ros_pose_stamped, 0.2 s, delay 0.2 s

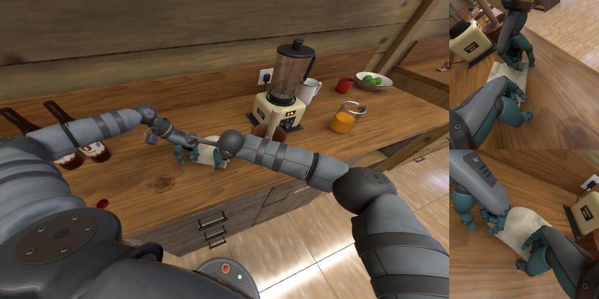R 408 200 25, -19 11 -98, 92 37 -14, 13, tips 15 27 124, 15 66 126, 7 43 74, -10 40 66, -21 39 60. L 374 309 19, -20 -4 -98, -64 76 11, 14, tips 15 -26 124, 15 -67 125, 6 -43 74, -10 -40 66, -22 -39 60. Camera 125 37 489, 59 28 -76, 43 -90 0
right_pose: {position: {x: 0.4078, y: 0.2001, z: 0.0246}, orientation: {x: -0.559, y: -0.822, z: 0.010, w: 0.111}}
right_gripper: {position: 0.0129}
right_thumb: {thumb_x: 0.0151, thumb_y: 0.0271, thumb_z: 0.1245}
right_index: {index_x: 0.0147, index_y: 0.0664, index_z: 0.1258}
right_middle: {middle_x: 0.0065, middle_y: 0.0435, middle_z: 0.0744}
right_ring: {ring_x: -0.0096, ring_y: 0.0397, ring_z: 0.0665}
right_little: {little_x: -0.0214, little_y: 0.0389, little_z: 0.0596}
left_pose: {position: {x: 0.3741, y: 0.3091, z: 0.0194}, orientation: {x: 0.346, y: -0.933, z: -0.019, w: 0.103}}
left_gripper: {position: 0.0139}
left_thumb: {thumb_x: 0.0151, thumb_y: -0.0263, thumb_z: 0.1245}
left_index: {index_x: 0.0154, index_y: -0.0673, index_z: 0.1252}
left_middle: {middle_x: 0.0060, middle_y: -0.0432, middle_z: 0.0741}
left_ring: {ring_x: -0.0102, ring_y: -0.0404, ring_z: 0.0658}
left_little: {little_x: -0.0216, little_y: -0.0389, little_z: 0.0598}

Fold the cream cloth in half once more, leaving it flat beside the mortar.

right_pose: {position: {x: 0.4073, y: 0.1950, z: 0.0179}, orientation: {x: -0.558, y: -0.822, z: 0.009, w: 0.110}}
right_gripper: {position: 0.0130}
right_thumb: {thumb_x: 0.0153, thumb_y: 0.0271, thumb_z: 0.1245}
right_index: {index_x: 0.0146, index_y: 0.0661, index_z: 0.1258}
right_middle: {middle_x: 0.0064, middle_y: 0.0436, middle_z: 0.0749}
right_ring: {ring_x: -0.0096, ring_y: 0.0397, ring_z: 0.0666}
right_little: {little_x: -0.0213, little_y: 0.0389, little_z: 0.0597}
left_pose: {position: {x: 0.3753, y: 0.3085, z: 0.0147}, orientation: {x: 0.347, y: -0.932, z: -0.020, w: 0.102}}
left_gripper: {position: 0.0140}
left_thumb: {thumb_x: 0.0151, thumb_y: -0.0264, thumb_z: 0.1245}
left_index: {index_x: 0.0153, index_y: -0.0670, index_z: 0.1251}
left_middle: {middle_x: 0.0058, middle_y: -0.0436, middle_z: 0.0737}
left_ring: {ring_x: -0.0103, ring_y: -0.0404, ring_z: 0.0659}
left_little: {little_x: -0.0209, little_y: -0.0390, little_z: 0.0591}
